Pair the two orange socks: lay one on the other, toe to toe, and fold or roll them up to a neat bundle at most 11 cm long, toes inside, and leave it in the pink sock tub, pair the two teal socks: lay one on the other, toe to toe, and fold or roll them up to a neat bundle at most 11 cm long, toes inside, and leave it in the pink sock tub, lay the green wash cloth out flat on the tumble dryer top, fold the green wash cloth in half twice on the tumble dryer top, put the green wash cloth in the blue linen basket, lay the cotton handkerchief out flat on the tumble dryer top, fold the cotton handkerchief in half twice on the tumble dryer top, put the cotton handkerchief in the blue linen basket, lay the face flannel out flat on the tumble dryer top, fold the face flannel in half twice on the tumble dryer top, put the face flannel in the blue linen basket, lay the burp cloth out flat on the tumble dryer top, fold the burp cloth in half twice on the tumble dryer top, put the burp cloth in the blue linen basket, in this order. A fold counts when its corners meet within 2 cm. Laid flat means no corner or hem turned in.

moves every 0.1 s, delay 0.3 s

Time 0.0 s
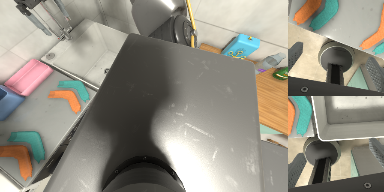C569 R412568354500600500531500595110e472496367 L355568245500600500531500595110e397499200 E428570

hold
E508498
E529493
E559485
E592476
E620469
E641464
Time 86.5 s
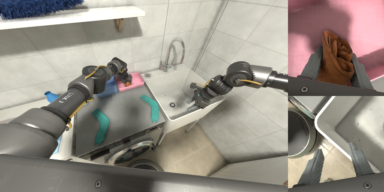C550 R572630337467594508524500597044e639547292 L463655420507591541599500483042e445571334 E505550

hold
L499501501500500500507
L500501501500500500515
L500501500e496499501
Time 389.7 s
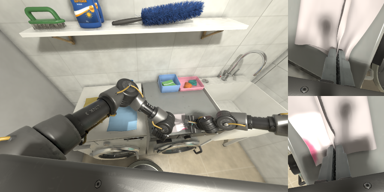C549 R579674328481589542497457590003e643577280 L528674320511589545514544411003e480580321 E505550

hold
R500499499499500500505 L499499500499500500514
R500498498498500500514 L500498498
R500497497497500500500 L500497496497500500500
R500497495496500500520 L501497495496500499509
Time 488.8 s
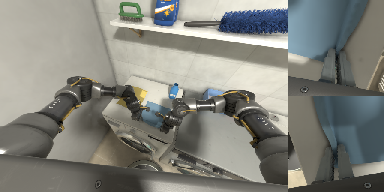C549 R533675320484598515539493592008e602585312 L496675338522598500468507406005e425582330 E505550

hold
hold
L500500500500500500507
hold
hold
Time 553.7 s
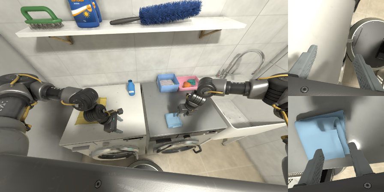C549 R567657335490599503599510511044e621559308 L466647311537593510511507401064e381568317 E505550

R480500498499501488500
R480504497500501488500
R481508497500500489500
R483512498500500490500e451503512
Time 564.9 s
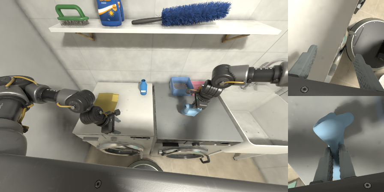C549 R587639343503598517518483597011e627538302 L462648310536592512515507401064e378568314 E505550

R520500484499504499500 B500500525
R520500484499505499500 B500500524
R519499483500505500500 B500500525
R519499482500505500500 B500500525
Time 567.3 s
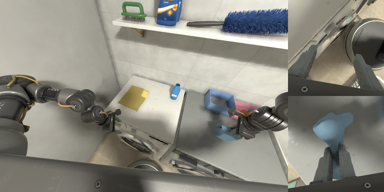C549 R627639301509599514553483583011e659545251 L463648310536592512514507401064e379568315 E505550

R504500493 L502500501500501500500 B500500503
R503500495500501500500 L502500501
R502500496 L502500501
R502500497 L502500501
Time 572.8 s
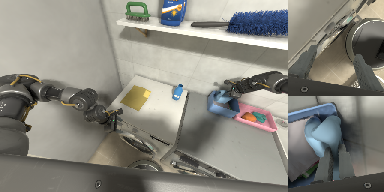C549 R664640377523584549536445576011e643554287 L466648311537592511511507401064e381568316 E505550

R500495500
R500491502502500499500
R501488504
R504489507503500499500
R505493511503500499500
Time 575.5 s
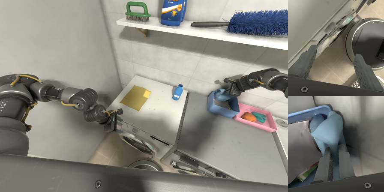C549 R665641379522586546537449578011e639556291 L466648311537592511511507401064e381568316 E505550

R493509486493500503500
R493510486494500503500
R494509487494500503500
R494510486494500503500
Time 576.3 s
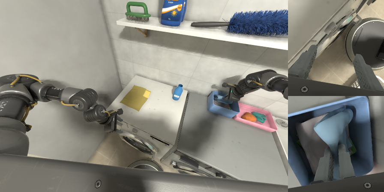C549 R660648368514594530541467585010e639557292 L466648311537592511511507401064e381568316 E505550

R498513497
R499511499
R500507499
hold
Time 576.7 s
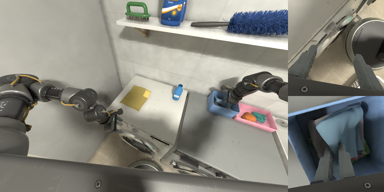C549 R658654364511597523542475587010e637558294 L466648311537592511511507401064e381568317 E505550

hold
R500500500499500500500
hold
hold
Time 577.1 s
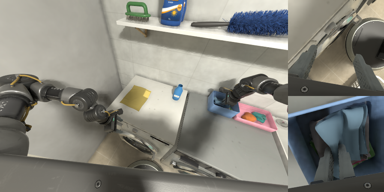C549 R657657363511597522542475587010e636561295 L466648311537592511511507401064e381568316 E505550

hold
R500497500501500500500
R500495501503499499500
R501493502505499498500
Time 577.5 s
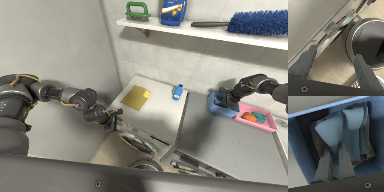C550 R657657363511597521542476588010e635561295 L466648311537592511511507401064e381568316 E505550

R501491502506498497500
R501490504507498497500
R501490505507498497500
R502490507508498497500
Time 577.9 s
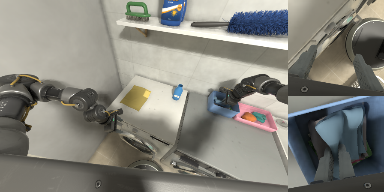C549 R657656364512596525541472587010e638559292 L466648311537592511511507401064e381568316 E505550

R502490508508497497500
R503491510508497497500
R504492511507497497500
R504496511506497498500
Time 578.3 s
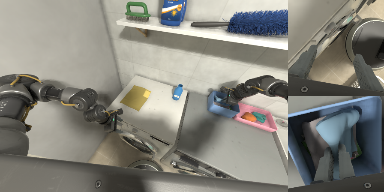C549 R658652366515592536537461585010e642557287 L466648311537592511511507401064e381568316 E505550

R504500510504498498500
R503506507501499499500
R501510504498499501500
R500513499496500502500
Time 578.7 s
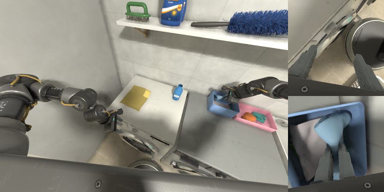C549 R660649370517588545531452582010e644557285 L466648311537592511511507401064e381568317 E505550

R498513496494500502500
R497512495493500502500
R497510494493500502500
R498507494495500502500
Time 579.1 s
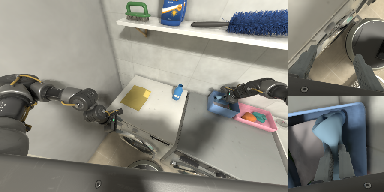C549 R660653372516589543531454583010e642560288 L466648311537592511511507401064e381568316 E505550

R499504496496500501500
R499502498
hold
hold
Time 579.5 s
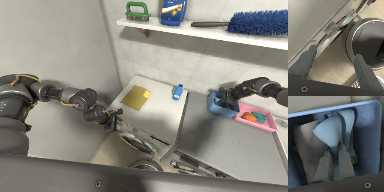C550 R659657370513593535532462587010e638562292 L466648311537592511511507401064e381568316 E505550

hold
R500497500501500500500
R500494500502501499500
R501489501504501499500
R501486503505501498500
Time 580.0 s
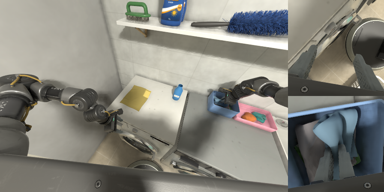C549 R659657369513593534532464587010e637562293 L466648311537592511511507401064e381568316 E505550

R502483505506501498500
R502482507507501498500e508490492
R503483507507501498500
R503484508506501497500
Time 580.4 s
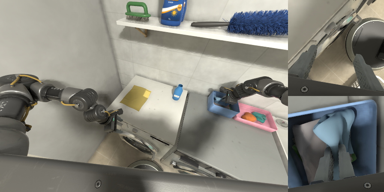C549 R660653370515591538533459585010e640560289 L466648311537592511511507401064e381568316 E505550

R504485510506501497500
R505486512506501498500
R506488514505501498500
R506490514504501498500
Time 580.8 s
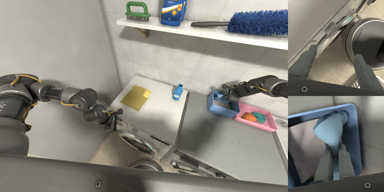C549 R661646373519587546533450580010e643556286 L466648311537592511511507401064e381568316 E505550

R505496513503501499500
R505503511
R503510507499500500500
R501514501497500501500
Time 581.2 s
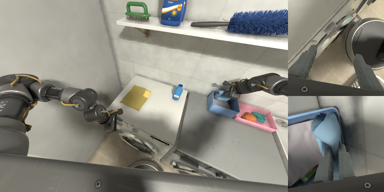C549 R663641379522583552532444576010e643556287 L466648311537592511511507401064e381568317 E505550

R498516496495500502500
R496517492493501503500
R495516491492501503500
R495515491492500503500
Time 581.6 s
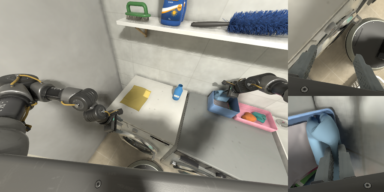C549 R664644381522583551533445577010e639559291 L466648311537592511511507401064e381568316 E505550

R495515490492500504500
R495514490492500504500
R497510492494500502500
R498506494496500501500
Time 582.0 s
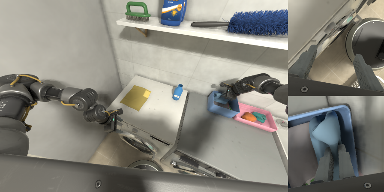C549 R663651378518589542535454582010e635562295 L466648311537592511511507401064e381568317 E505550

R499503497497500501500
R499501499
hold
hold
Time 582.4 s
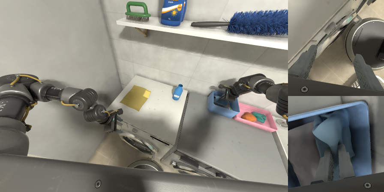C550 R661656375515593534537463585010e632564298 L466648311537592511511507401064e381568316 E505550

R500500499500500500508
hold
R500499500
hold
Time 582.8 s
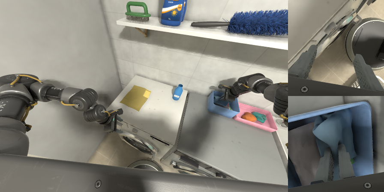C549 R661656375514593533537465586010e631565299 L466648311537592511511507401064e381568316 E505550

R500500500500500500510
R499501497
R498502495498500501508
R498501494497500502500
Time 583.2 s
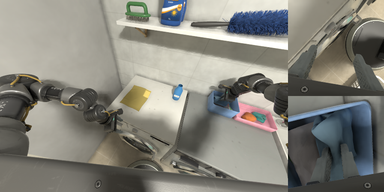C549 R661656375514593533537464586018e631565299 L466648311537592511511507401064e381568317 E505550

R497501495496500502508
R498501495496500501500
R497501495496500502506
R498501495496500502500
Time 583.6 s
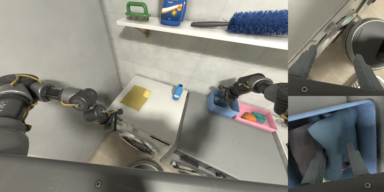C549 R660657373513594530538467587036e631565299 L466648311537592511511507401064e381568317 E505550

R498501496497500501500
R499500497
R499500498
hold
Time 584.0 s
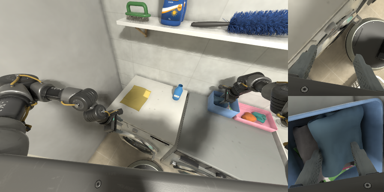C549 R659657371510596525538473588050e629565301 L466648311537592511511507401064e381568316 E505550

hold
hold
R500497499499500500500
R499494497499500500503
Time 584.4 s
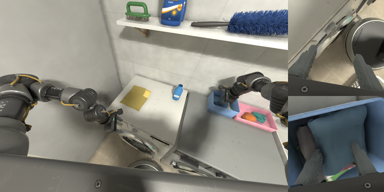C549 R659657370510597524538474589050e629565301 L466648311537592511511507401064e381568317 E505550

R499489495
R500485494500501500497
R501483494501502500500
R503483493501502500497e512481488
R506483493502501500500e514483487
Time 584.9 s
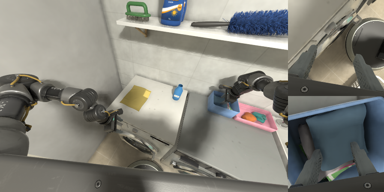C550 R659655369510597523538475589051e631562299 L466648311537592511511507401064e381568316 E505550

R508484493503501501500
R511486492503501502500
R512488492503499502497
R513490492503499502500
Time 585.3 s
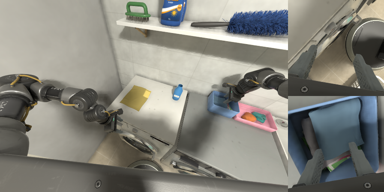C549 R660648366511596525540473587045e636556295 L466648311537592511511507401064e381568316 E505550

R513493492502499502500
R510494495502499502500
R506496497
R503498499
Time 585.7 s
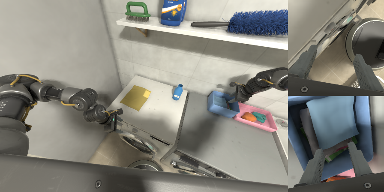C549 R665643363509595529541470586042e642553288 L466648311537592511511507401064e381568317 E505550

R501500500500500500503
R500500500
hold
R500499500500500500496
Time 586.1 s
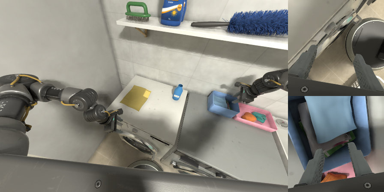C549 R668641361507595531541469586042e644552285 L466648311537592511511507401064e381568317 E505550

hold
R500500500
hold
hold
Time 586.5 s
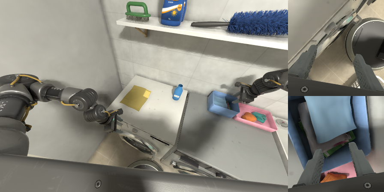C549 R668641361507595531541469586044e644552285 L466648311537592511511507401064e381568316 E505550

R501500498501500501497
R504501496501499502490
R508503493501499503500
R512504490502499504493
R514504488503498505500
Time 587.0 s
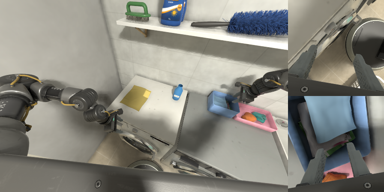C550 R669641361506595531541469586038e644552285 L466648311537592511511507401064e381568316 E505550

R514504488503498506492
R514504488503498506500
R514504489503498506493
R513504488503498506500
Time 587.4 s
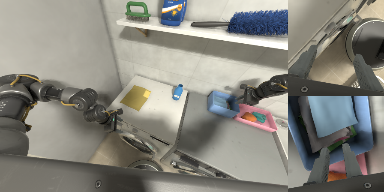C549 R673643358500594534541469586024e647554281 L466648311537592511511507401064e381568316 E505550

R512503490503498505500
R509503492502498504500
R506502495501499503500
R503501497
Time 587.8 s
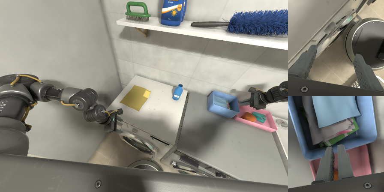C549 R679644353491592538541469586008e648557278 L466648311537592511511507401064e381568316 E505550

R501500499500500500503
R500500500500500500503
R500500500500500500503
R500500500500500500497
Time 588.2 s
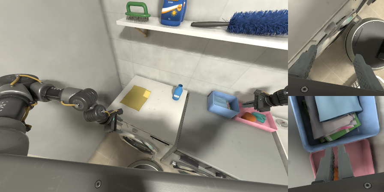C549 R682646350486591539541469586008e648560279 L466648311537592511511507401064e381568317 E505550

hold
hold
hold
hold
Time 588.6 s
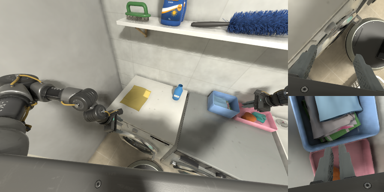C549 R682646350486591539541469586011e648560279 L466648311537592511511507401064e381568317 E505550

hold
R497499500
R494498501498500499500
R489498503496501498500
R483497504495501497503
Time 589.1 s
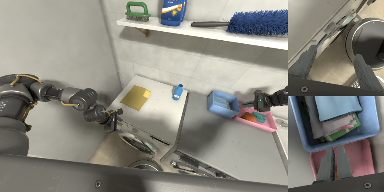C549 R682646350486591539541469586006e648560279 L466648311537592511511507401064e381568317 E505550

R480498505494501497503
R480498505493501497494
R480499505492502497500
R481499505492502496500
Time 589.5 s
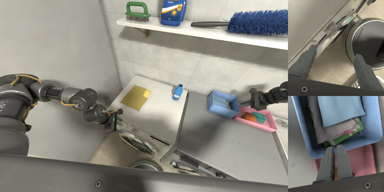C549 R676645352490593534541473587006e648557279 L466648311537592511511507401064e381568316 E505550

R481500505492502496500
R481501505492501497500
R481505506491501497500
R483509505492501497500
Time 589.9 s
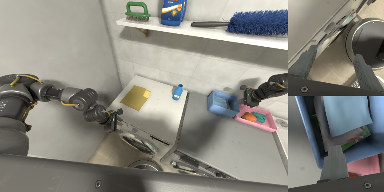C549 R668644354495597524542480589000e645554284 L466648311537592511511507401064e381568316 E505550

R485514505492500498500
R489517503492500498500
R493520501
R497521500
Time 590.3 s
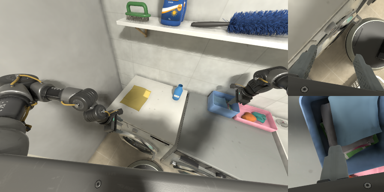C549 R661647356499599512543489590000e638555293 L466648311537592511511507401064e381568316 E505550

R499521499
R499521499500500500500
R500521500
R500519501
